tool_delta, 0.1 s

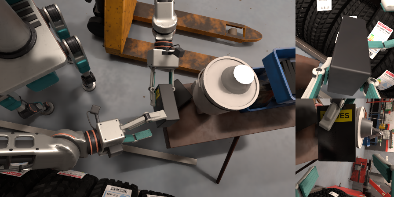R 62 552 83, 89 34 29, 25 -91 32, 115. L 94 612 181, 1 44 -90, -97 -23 -12, 49. Camera 1247, 7 95 29, 100 -7 0

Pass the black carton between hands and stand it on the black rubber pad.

R500500500500500500500 L487495494486485515480
